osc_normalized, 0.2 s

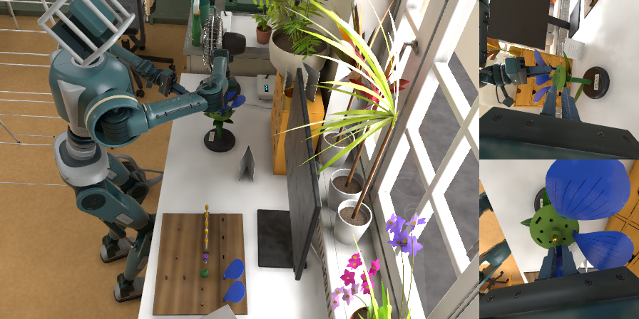R 506 -25 946, -6 -26 -96, 98 -20 0, 13. L 401 109 945, 54 -80 -24, -14 20 -97, 11. Base. Camera -127 -1315 2111, 35 61 -71, 89 -44 6

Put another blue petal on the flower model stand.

[0.000, 0.002, -0.012, 0.000, 0.000, 0.000, 0.85, 0.000, 0.000, 0.000, 0.000, 0.000, 0.000, 0.80, 0.000, 0.000, 0.000]
